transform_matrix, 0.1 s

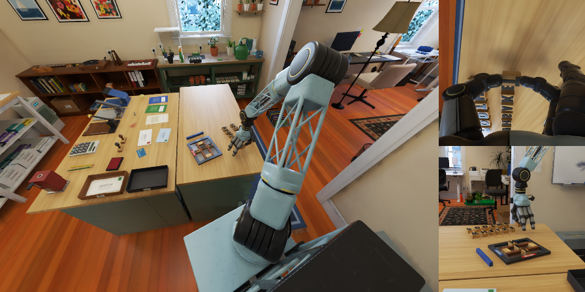R 581 -318 52, 0 0 -100, -5 100 0, 32, tips 0 -29 158, 30 100 174, 0 26 160, -30 100 174. Camera 11 167 846, 60 -31 -74, -45 -89 0
matrix: -0.999 -0.047 0.002 0.581 -0.047 0.999 0.000 -0.318 -0.002 -0.001 -1.000 0.052; gripper: 0.032; thumb: 0.000 -0.029 0.158; index: 0.030 0.100 0.174; middle: 0.000 0.026 0.160; ring: -0.030 0.100 0.174

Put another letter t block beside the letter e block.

matrix: -0.999 -0.047 0.001 0.577 -0.047 0.999 -0.005 -0.326 -0.001 -0.005 -1.000 0.041; gripper: 0.017; thumb: 0.000 -0.026 0.156; index: 0.030 0.101 0.173; middle: 0.000 0.020 0.159
